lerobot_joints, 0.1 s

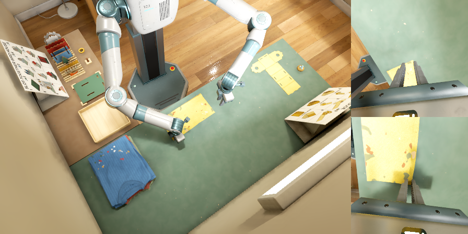R joints 73 26 -98 71 82 -72 -47, 676 -188 23, -5 0 -100, 100 7 -5, 12. L joints 83 30 -101 92 -96 76 -38, 636 153 130, 0 0 -100, 98 -18 0, 28. Torso joints 813. Base. Camera 1029 -387 1452, -31 18 -94, 48 88 1
{"right_j1.pos": 72.7, "right_j2.pos": 26.0, "right_j3.pos": -98.4, "right_j4.pos": 70.9, "right_j5.pos": 81.9, "right_j6.pos": -72.1, "right_j7.pos": -46.9, "right_grip.pos": 9, "left_j1.pos": 83.5, "left_j2.pos": 30.3, "left_j3.pos": -101.1, "left_j4.pos": 91.7, "left_j5.pos": -96.3, "left_j6.pos": 75.7, "left_j7.pos": -37.9, "left_grip.pos": 22, "t1.pos": 812.8, "forward.pos": 0.0, "left.pos": 0.0, "turn_left.pos": 0.0}

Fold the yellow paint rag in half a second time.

{"right_j1.pos": 73.8, "right_j2.pos": 27.9, "right_j3.pos": -97.6, "right_j4.pos": 74.6, "right_j5.pos": 81.7, "right_j6.pos": -73.1, "right_j7.pos": -39.9, "right_grip.pos": 15, "left_j1.pos": 83.5, "left_j2.pos": 30.3, "left_j3.pos": -101.1, "left_j4.pos": 91.7, "left_j5.pos": -96.3, "left_j6.pos": 75.6, "left_j7.pos": -37.9, "left_grip.pos": 22, "t1.pos": 812.8, "forward.pos": -0.2, "left.pos": 0.0, "turn_left.pos": 0.0}
